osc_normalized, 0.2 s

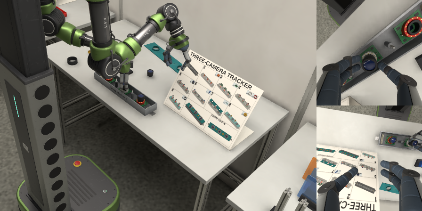R 445 -293 271, 0 0 -100, -22 97 0, 51, tips 0 -35 145, 12 34 146, -12 34 147. L 361 -43 62, 0 -1 -100, 69 72 -1, 39, tips 0 28 146, 12 -27 147, -12 -27 147. Base. Camera -598 -1138 1123, 58 51 -63, 71 -70 8

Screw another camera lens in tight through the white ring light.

[0.001, -0.002, -0.001, 0.000, 0.000, 0.000, 0.18, 0.000, 0.000, 0.000, 0.000, 0.000, 0.000, 0.000, 0.000, 0.000, -0.002, -0.002, -0.003, 0.009, -0.002, 0.696, 0.38, 0.000, 0.000, 0.000, 0.000, 0.000, 0.000, 0.000, 0.000, 0.000, 0.000, 0.000, 0.000]
